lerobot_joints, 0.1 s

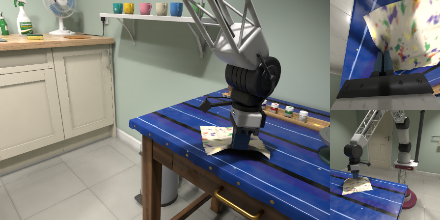R joints 13 25 25 88 0 42 36, 890 -195 791, 0 0 -100, 76 65 0, 3. Camera 364 -439 1101, 65 66 -38, 72 -70 3
{"j1.pos": 12.6, "j2.pos": 25.3, "j3.pos": 24.7, "j4.pos": 87.7, "j5.pos": 0.2, "j6.pos": 42.2, "j7.pos": 36.3, "grip.pos": 3}

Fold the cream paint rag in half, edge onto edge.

{"j1.pos": 11.6, "j2.pos": 25.1, "j3.pos": 23.5, "j4.pos": 86.5, "j5.pos": -0.1, "j6.pos": 45.2, "j7.pos": 37.6, "grip.pos": 0}
